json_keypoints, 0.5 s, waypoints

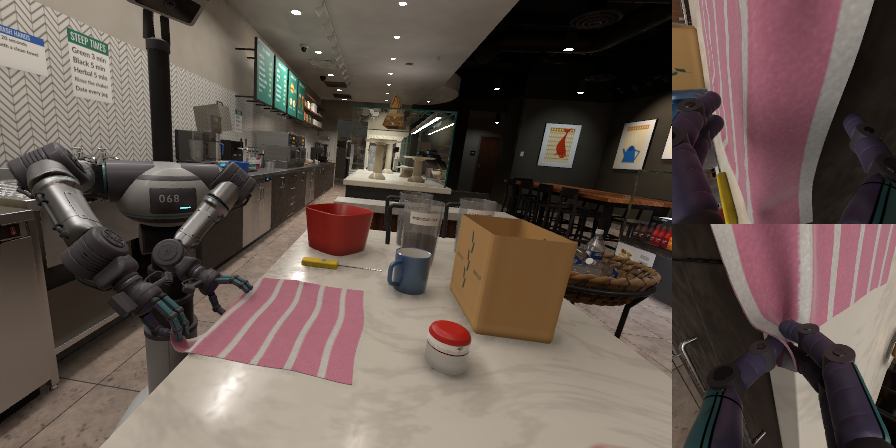R 534 -79 887, 52 52 -67, 47 48 74, 0, tips 0 -4 97, 8 3 98, -8 1 98. L 428 54 857, 67 58 -46, -33 -33 -88, 69, tips 0 41 96, 8 -40 97, -8 -40 97. Camera 1007 -164 1176, -76 61 -22, 61 79 8
{"right": {"points": [471.3, -141.5, 967.4, 529.3, -83.6, 879.2, 538.8, -74.0, 894.0], "thumb": [0.0, -4.2, 97.2], "index": [7.6, 2.8, 98.4], "middle": [-7.6, 1.0, 98.1]}, "left": {"points": [347.9, -15.0, 912.8, 413.7, 39.6, 817.4, 443.2, 69.0, 896.6], "thumb": [0.0, 40.7, 96.0], "index": [7.6, -39.9, 96.9], "middle": [-7.6, -40.1, 97.1]}}

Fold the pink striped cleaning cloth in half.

{"right": {"points": [471.3, -141.2, 967.3, 529.2, -83.3, 879.0, 538.7, -73.7, 893.8], "thumb": [0.0, 15.7, 84.8], "index": [7.6, -14.7, 88.7], "middle": [-7.6, -15.6, 88.5]}, "left": {"points": [356.0, -2.9, 920.5, 422.2, 51.9, 826.3, 450.9, 80.6, 903.1], "thumb": [0.0, 37.7, 96.1], "index": [7.6, -39.5, 96.8], "middle": [-7.6, -39.7, 97.0]}}
